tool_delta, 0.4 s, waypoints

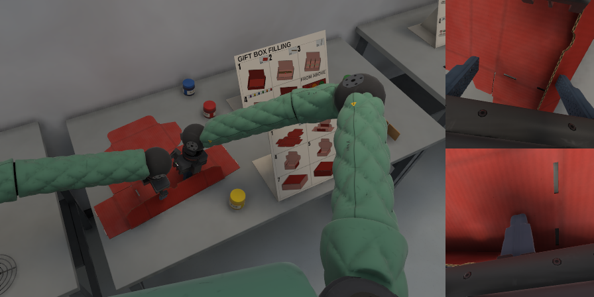R -93 1062 671, -17 98 -12, 79 21 58, 0. L -196 997 614, -18 94 29, 52 34 -78, 110. Base. Camera 1076, 3 80 61, 100 -4 0

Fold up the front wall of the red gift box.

R495504520500499500500 L500495508501500500500 B500500500
